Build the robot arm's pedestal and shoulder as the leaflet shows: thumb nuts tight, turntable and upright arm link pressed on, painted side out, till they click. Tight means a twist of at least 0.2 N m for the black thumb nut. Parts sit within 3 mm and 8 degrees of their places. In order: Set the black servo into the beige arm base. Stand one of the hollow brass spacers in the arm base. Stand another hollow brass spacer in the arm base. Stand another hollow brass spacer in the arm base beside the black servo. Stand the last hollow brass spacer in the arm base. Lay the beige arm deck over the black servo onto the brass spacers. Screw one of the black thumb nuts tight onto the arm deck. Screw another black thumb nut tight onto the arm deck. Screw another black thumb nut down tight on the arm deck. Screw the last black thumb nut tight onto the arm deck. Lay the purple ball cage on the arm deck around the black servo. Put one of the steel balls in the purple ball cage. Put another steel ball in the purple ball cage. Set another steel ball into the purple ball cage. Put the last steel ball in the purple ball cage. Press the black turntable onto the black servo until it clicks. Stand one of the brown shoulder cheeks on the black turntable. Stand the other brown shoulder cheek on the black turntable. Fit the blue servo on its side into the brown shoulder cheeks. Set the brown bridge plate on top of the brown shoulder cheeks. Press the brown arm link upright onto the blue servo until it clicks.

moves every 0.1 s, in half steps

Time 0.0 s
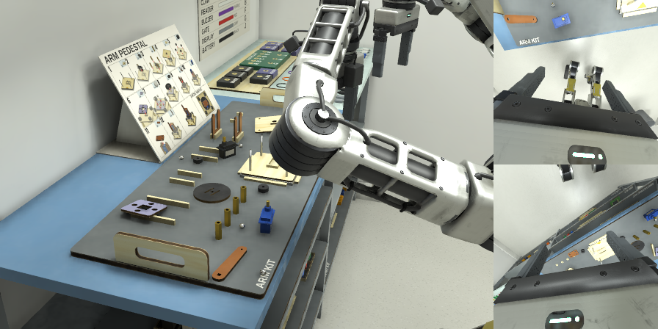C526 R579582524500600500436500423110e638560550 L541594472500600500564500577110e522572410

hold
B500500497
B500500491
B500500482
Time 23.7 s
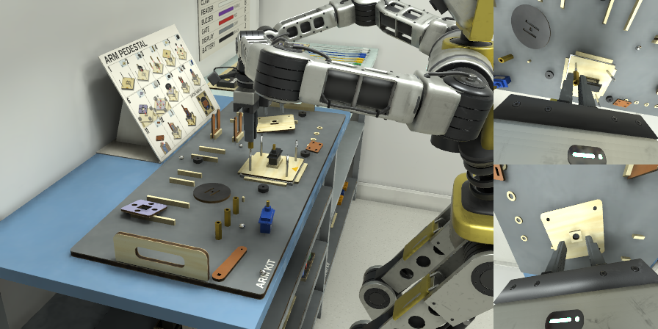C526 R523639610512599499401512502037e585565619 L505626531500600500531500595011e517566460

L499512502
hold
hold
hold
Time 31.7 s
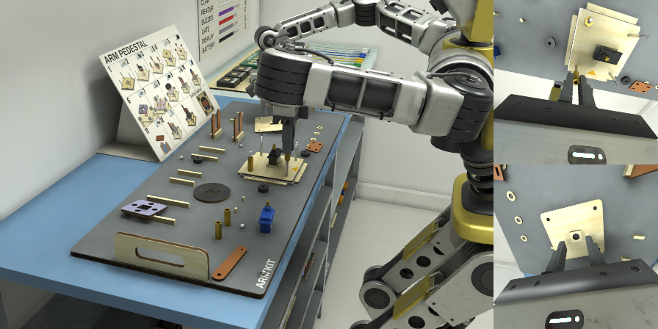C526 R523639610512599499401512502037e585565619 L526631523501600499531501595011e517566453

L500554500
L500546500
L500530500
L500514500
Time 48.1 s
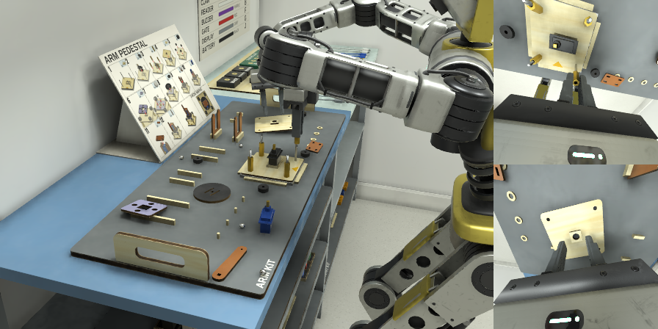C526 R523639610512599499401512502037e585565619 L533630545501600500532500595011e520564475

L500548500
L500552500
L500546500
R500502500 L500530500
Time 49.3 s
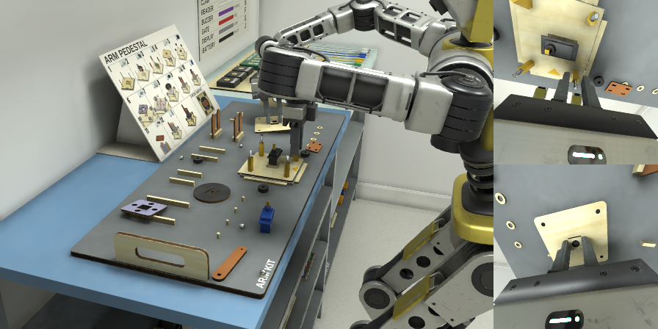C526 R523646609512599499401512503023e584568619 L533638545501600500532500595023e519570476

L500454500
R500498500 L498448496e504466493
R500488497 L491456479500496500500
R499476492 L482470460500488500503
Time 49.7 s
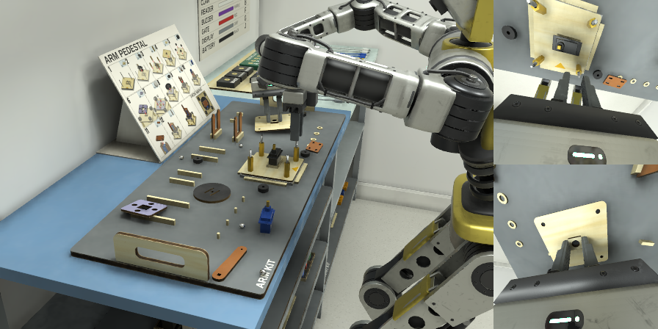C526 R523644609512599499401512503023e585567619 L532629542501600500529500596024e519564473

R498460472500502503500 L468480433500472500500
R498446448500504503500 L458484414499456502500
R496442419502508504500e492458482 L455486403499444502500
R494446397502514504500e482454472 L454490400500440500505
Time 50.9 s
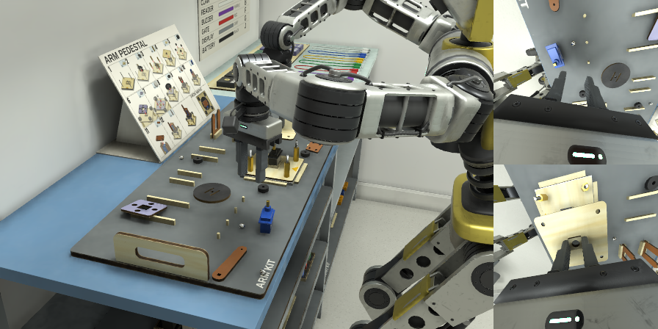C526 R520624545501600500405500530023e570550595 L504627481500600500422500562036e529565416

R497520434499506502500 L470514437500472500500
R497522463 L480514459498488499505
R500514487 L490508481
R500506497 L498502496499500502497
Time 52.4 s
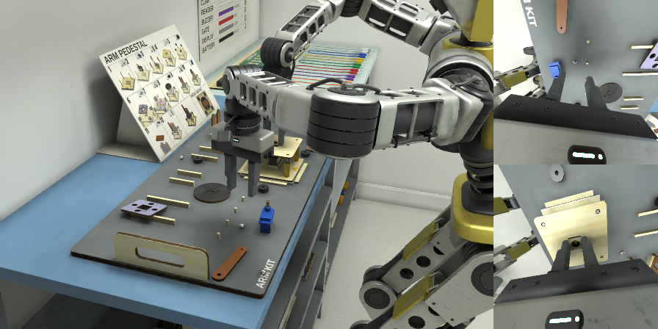C526 R519631538500600500405500531023e565553588 L500629474500600500416500555038e533567410

hold
hold
R500510500
R500518500
R500520500
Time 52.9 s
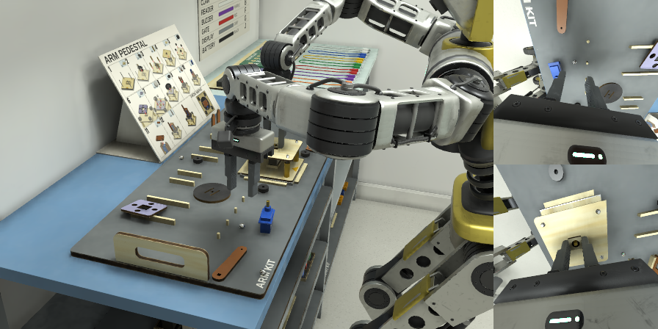C526 R519633538500600500405500531023e565554588 L500629474500600500416500555038e533567410

R500516500
hold
R500504500500500500514
R500502500500500500512
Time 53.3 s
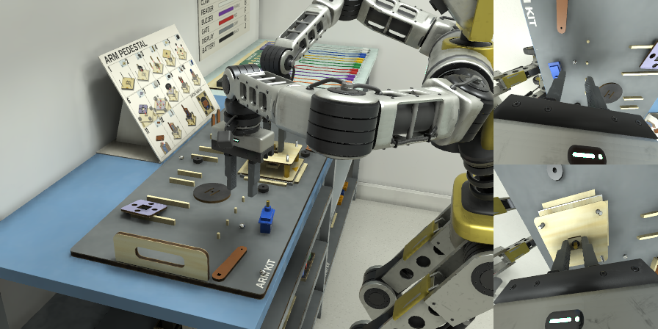C526 R519635538500600500405500531025e564555588 L500629474500600500416500555038e533567410

hold
hold
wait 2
R500496500
R500486500
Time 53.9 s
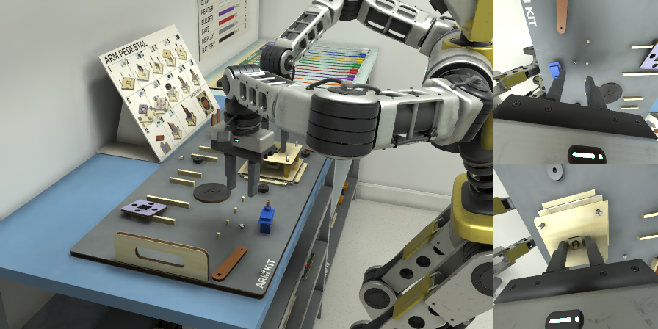C526 R519635538500600500405500531035e564555588 L500629474500600500416500555038e533567410

R502474501
R505468510
R511470520500498500500 L502500501
R527474545500490500500 L504500511500496500500
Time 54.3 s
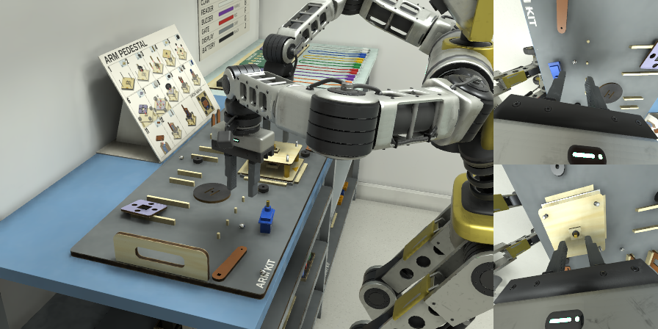C526 R521630540500600500405500531035e566552591 L501629474500600500416500555038e533567410

R544478572500482500504 L507502525500490500500
R554482594500476500500e564482582 L513502540500474500500
R560488602500472500500e576488584 L516504551500456500500
R563492605501468498500e583498585 L520508560500440500500e474486546
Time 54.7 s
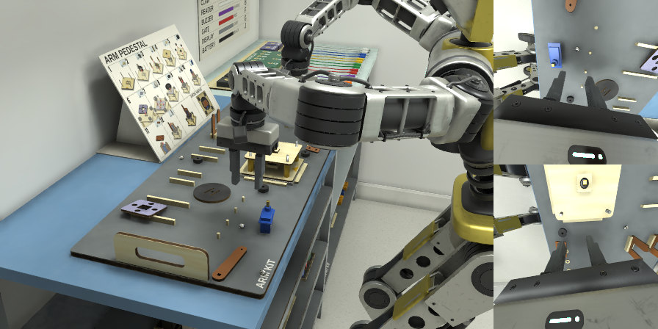C526 R533626560499600500401499512039e579548607 L503630483500600500406500533038e530566415

R563496607501468498500e588510582 L522512566500428500500e471484552
R563500607501468498500e595516577 L522516569500424500500e472488557
R564506606501468498500e598524567 L523518568500424500500
R558510598501472498503e595528556 L523522565500424500500
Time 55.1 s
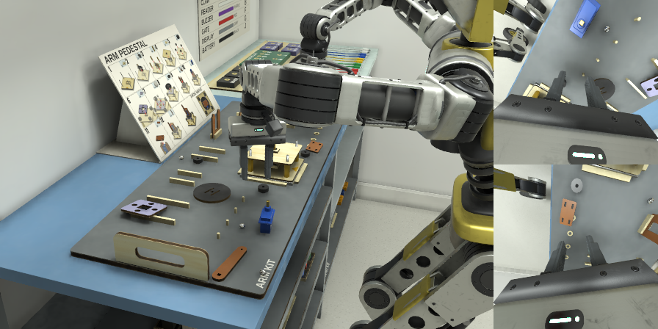C526 R546626583499600500401499488040e600552624 L508633498500600499402500479038e523564427

R550512586501478498500e584530544 L520526562502424501500
R534514561500486500496e557524526 L517530554502432501500
R521514537 L515530544500442500500
R510510516501498498500 L511528530500462500500
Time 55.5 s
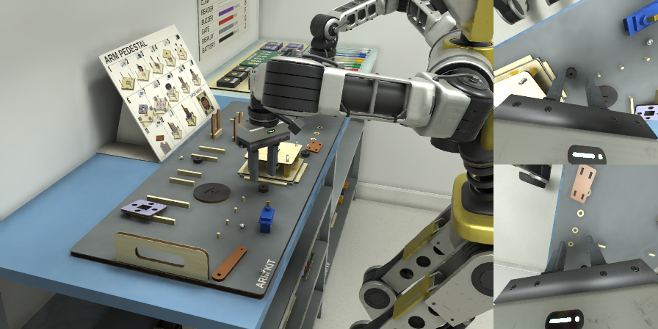C526 R553629594499600499402499480038e614557630 L512639509500600499422500437038e519564439

L507524519502482501500
L503514508
L500504503
L500500500501500498500
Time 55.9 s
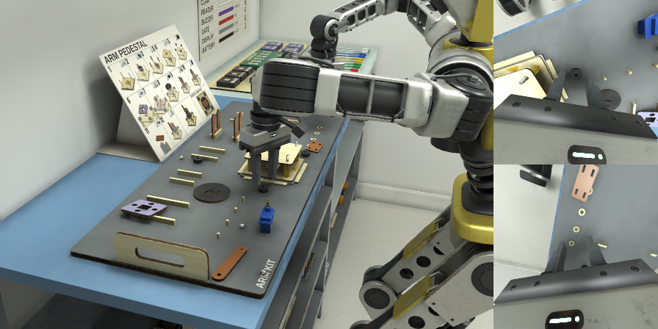C526 R553629595500600500402500479038e614557630 L513642510499600500425500434038e518566442

hold
hold
hold
hold
L497512500
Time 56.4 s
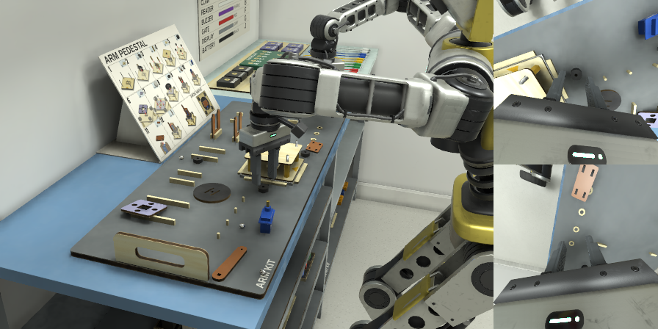C526 R553629595500600500402500479038e614557630 L513642510500600500425500434038e518566441

L497526500
L498532499
L500528500
L500518500
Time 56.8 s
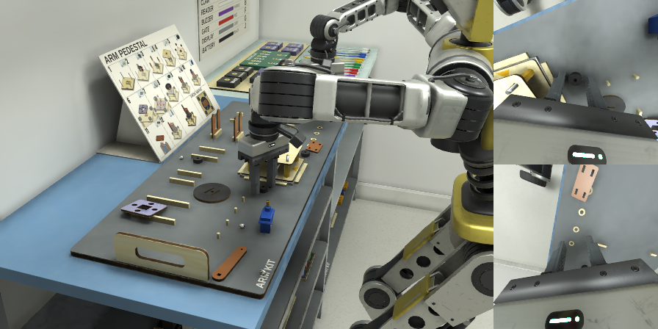C526 R553629595500600500402500479038e614557630 L512648510500600500425500434038e518569442

L500508500499500502473
hold
L500498500500500500500
hold
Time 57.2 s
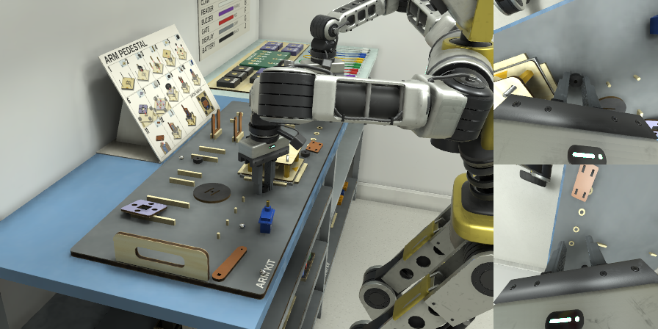C526 R553629595500600500402500479038e614557630 L512648510500600500425500434023e518569443

L500498500
L502488501500498500500
L503474503500492500500
L506462505500470500500
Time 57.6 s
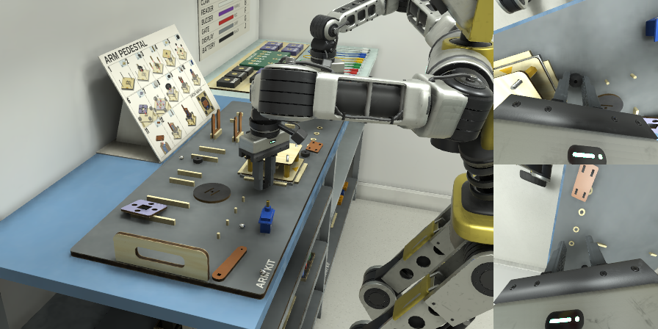C526 R553629595500600500402500479038e614557630 L513645510500600500429500430023e518568442

L511458509500448500500
L515458516500428500500e504470511
L521460521500418500500e504466517
L524464524498412499500
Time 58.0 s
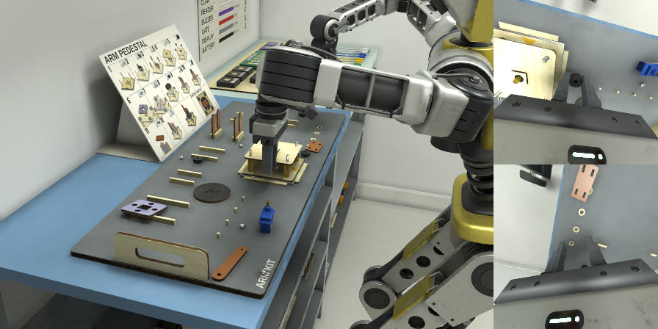C526 R553629595500600500402500479038e614557630 L515637513500600500467500406023e519562444

L529466525498410499500
L529472528500410500500
L529476528500412500500
L527482526500418500500
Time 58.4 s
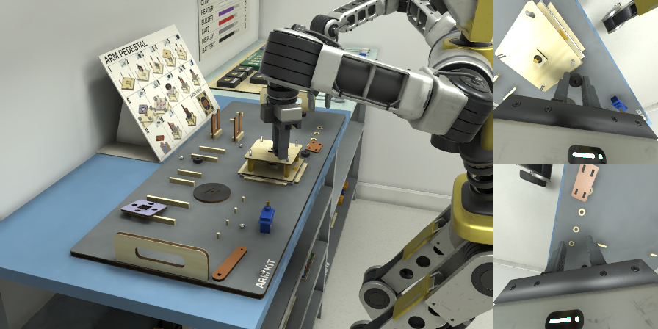C526 R553629595500600500402500479038e614557630 L522630520500600500539500408023e519557450

L524488524500430500500
L521496518500450500500
L515502513500470500500e503488515
hold
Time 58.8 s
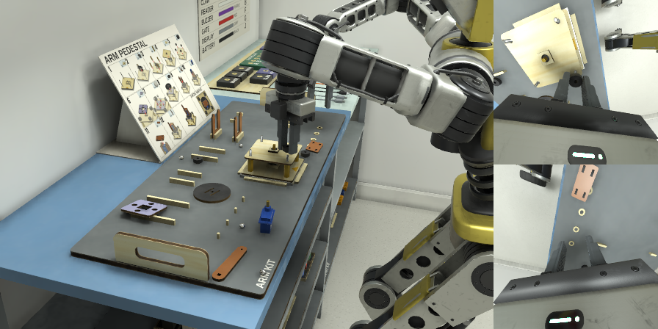C526 R553629595500600500402500479038e614557630 L526629523500600500566500425023e520554454

L500500503500496500500
L500500500
hold
L500500500
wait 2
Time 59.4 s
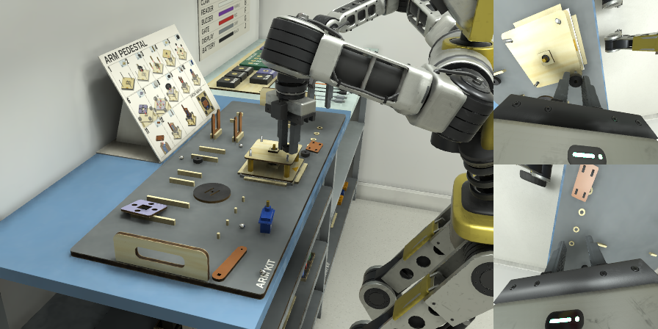C526 R553629595500600500402500479038e614557630 L526629523500600500567500425023e520553455

hold
L500508500
L500514500
L500514500
L499510502
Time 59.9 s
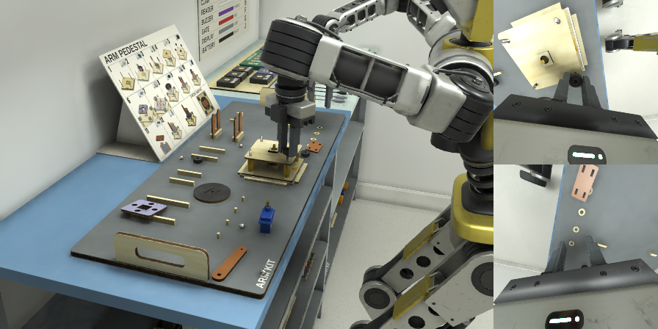C526 R553629595500600500402500479038e614557630 L526631523500600500566500425023e520554455

L500506500
L500504500
hold
hold
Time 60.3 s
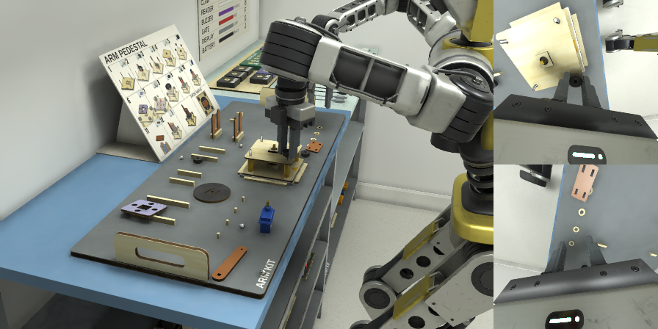C526 R553629595500600500402500479038e614557630 L526632524500600500566500425023e520555456

L500508500
L500514500500504500500
L500512500500530500500
L500504500500560500500
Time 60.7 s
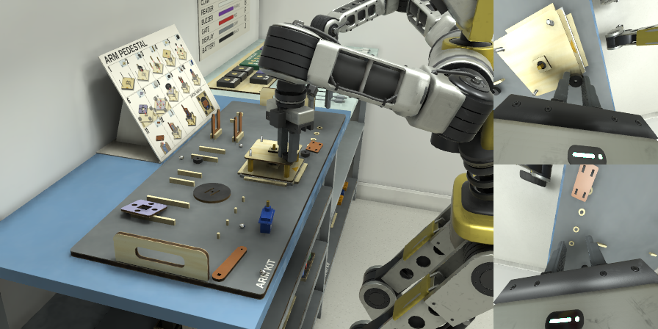C526 R553629595500600500402500479038e614557630 L526634524500600500555500416023e519556456

L500500500500590500500
L500500500500608500500
L500500500500618500500e497512497
L500500500500620500500
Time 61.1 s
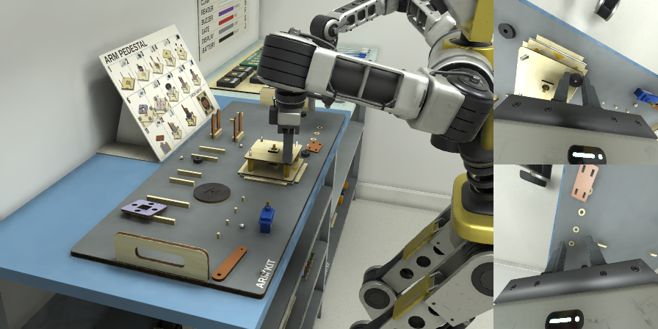C526 R553629595500600500402500479038e614557630 L526635524500600500478500402023e518559455

L500498500500620500500
L500498500500620500500
L500498500500622500500e498508496
L500498500500622500500
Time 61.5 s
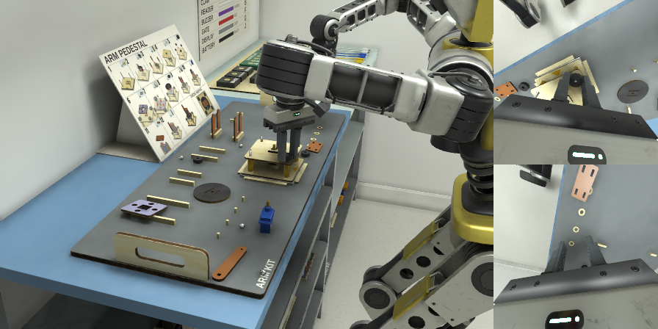C526 R553629595500600500402500479038e614557630 L526635524499600500411499455023e518562454

L500498500500620500500
L500498500500620500500
L500498500500622500500e498506499
L500498500498622499500
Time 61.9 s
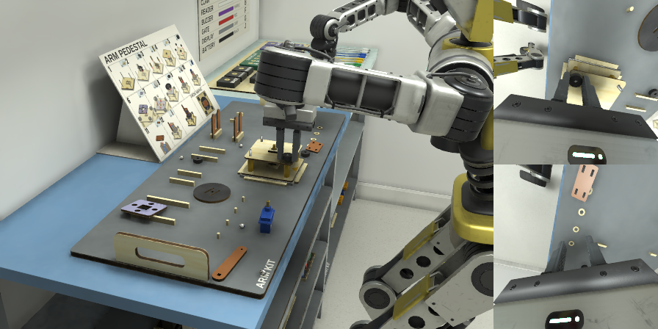C526 R553629595500600500402500479038e614557630 L526635524500600500409499541023e517564454

L500498500498620499500
L500498500500620500500
L500498500501620498500e500506497
L500498500498622499500
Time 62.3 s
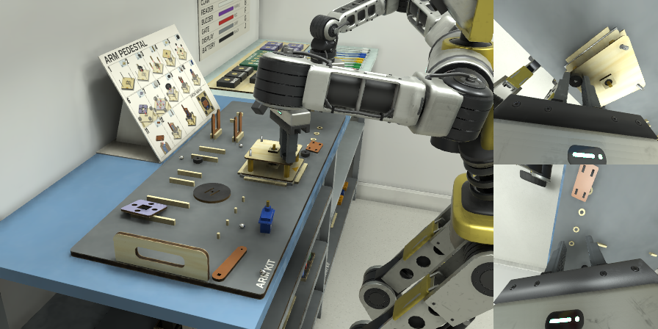C526 R553629595500600500402500479038e614557630 L526635524500600500474500596023e517566453

L500500500500622500500
L500500500500620500500
L500500500500620500500e500502500
L500500500500622500500
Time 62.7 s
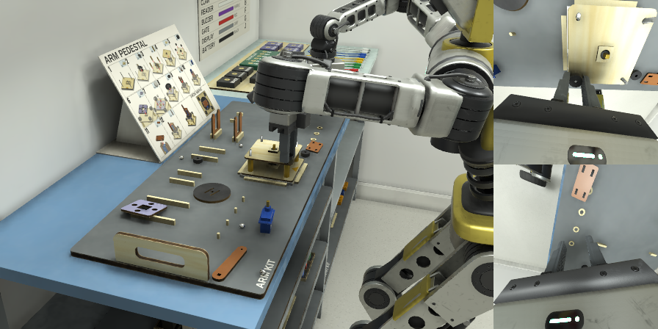C526 R553629595500600500402500479038e614557630 L526635524500600500558500581023e517568453

L500500500500622500500
L500500500500618500500
L500500500500600500500
L500500500500574500515
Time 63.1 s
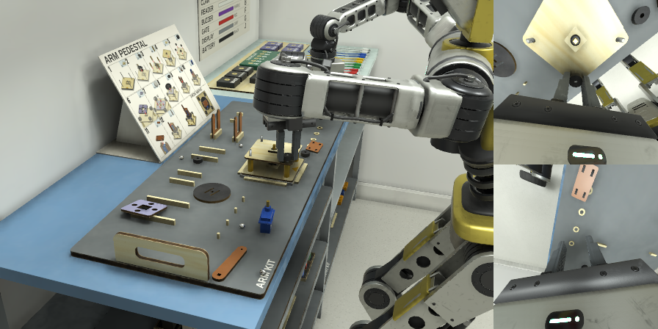C526 R553629595500600500402500479038e614557630 L526635524500600500599500516025e516570453

L500500500500516500508e500496503
L500500500500456500500
L500500500500412500500
L500500500500390500500
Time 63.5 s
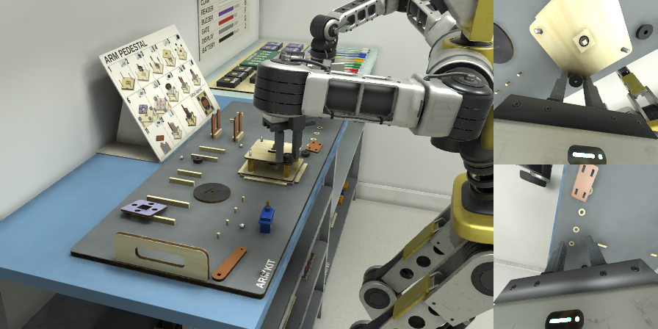C526 R553629595500600500402500479038e614557630 L526635524500600500591500541031e516569453

L500500500500380500500e502490501
L500500500500378500500
L500500500500378500500
L500500500500378500500
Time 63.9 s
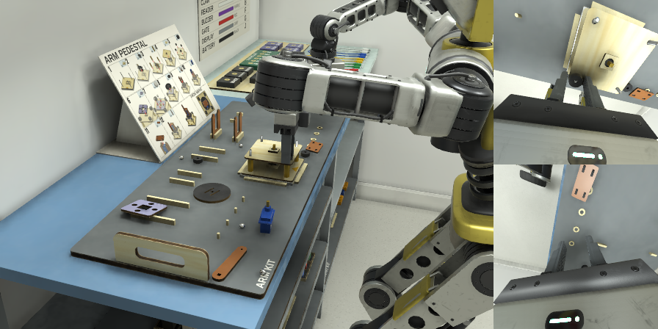C526 R553629595500600500402500479038e614557630 L526635524500600500526500597031e517568453

L500500500500378500500e502488501
L500498500500380500500
L500498500500380500500
L500500500500378500500
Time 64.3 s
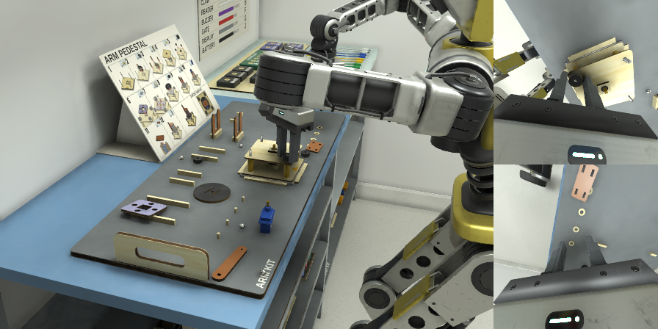C526 R553629595500600500402500479038e614557630 L526635524500600500432500574031e517566454

L500500500500378500500e503486503
L500500500500378500500
L500500500500378500500
L500500500500378500500
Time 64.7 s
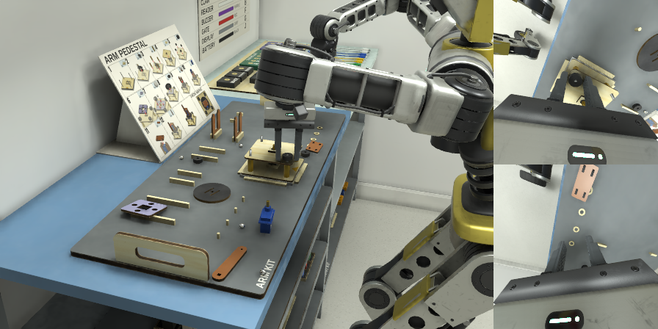C526 R553629595500600500402500479038e614557630 L526635524500600500400500504031e517564454

L500500500500378500500
L500500500499380502500e502488501
L500500500499380502500
L500500500500378500500e505482504
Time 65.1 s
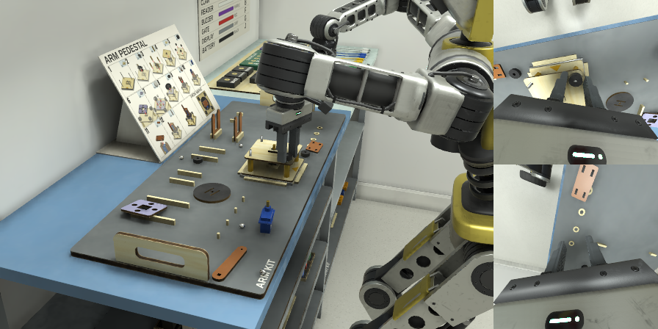C526 R553629595500600500402500479038e614557630 L526635524500600500443500418031e518562454

L500500500500378500500
L500500500500378500500
L500500500500378500500
L500500500500378500500
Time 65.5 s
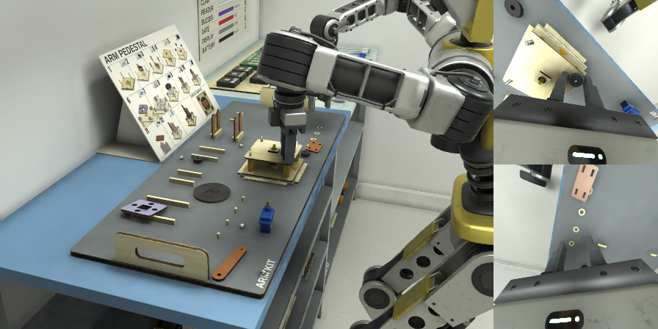C526 R553629595500600500402500479038e614557630 L526635524500600500528500404031e518559455

L500500500500380500500
L500500500499382502500e505480507
L500500500500398500500
L500500500500420500500
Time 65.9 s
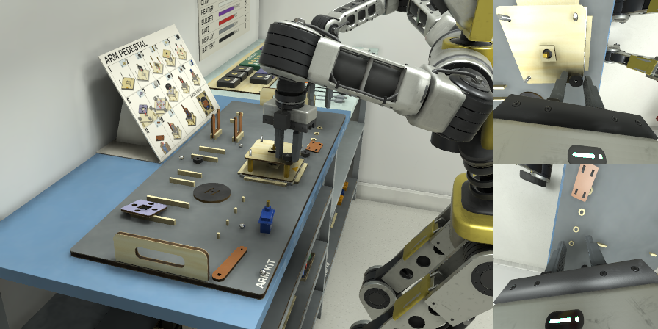C526 R553629595500600500402500479038e614557630 L526635524500600500588500453031e519555456

L500500500500454500500
hold
L500500500
hold
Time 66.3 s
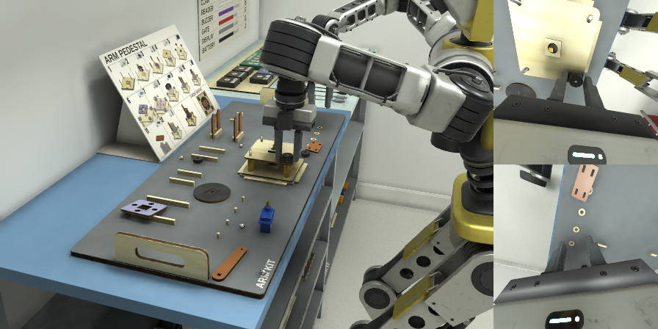C526 R553629595500600500402500479038e614557630 L526635524500600500594500465031e520555456

L500500500500506500483
L500500500500530500500
L500500500500560500500
L500500500500590500500
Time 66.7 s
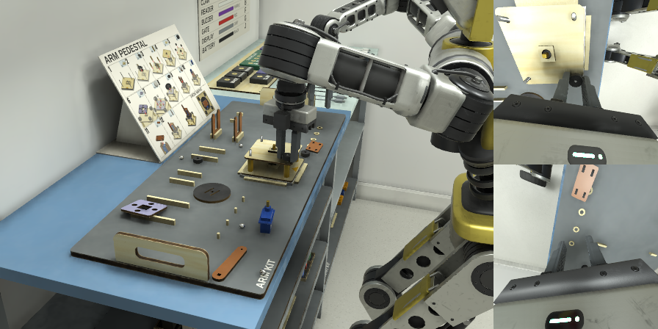C526 R553629595500600500402500479038e614557630 L526635524500600500579500438024e519556456

L500500500500610500500e497510497
L500500500500620500500
L500500500500622500500
L500500500500622500500
